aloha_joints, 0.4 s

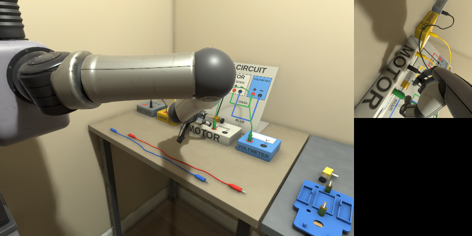R joints 107 60 42 118 -10 45 -136, 560 -204 73, 74 -48 -47, 55 84 1, 15, tips 13 21 90, 14 59 92, 6 37 59, -8 34 52. Torso joints 734. Base. Camera -87 -581 404, 71 58 -39, 64 -77 1
[1.862, 1.044, 0.733, 2.058, -0.182, 0.789, -2.374, 0.18, 0.013, 0.021, 0.090, 0.014, 0.059, 0.092, 0.006, 0.037, 0.059, -0.008, 0.034, 0.052, 0.734, 0.000, 0.000, 0.000]

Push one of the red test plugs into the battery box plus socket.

[1.945, 0.975, 0.783, 2.176, 0.285, 0.916, -2.387, 0.17, 0.013, 0.021, 0.091, 0.014, 0.058, 0.091, 0.005, 0.036, 0.061, -0.008, 0.034, 0.055, 0.734, 0.000, 0.000, 0.000]
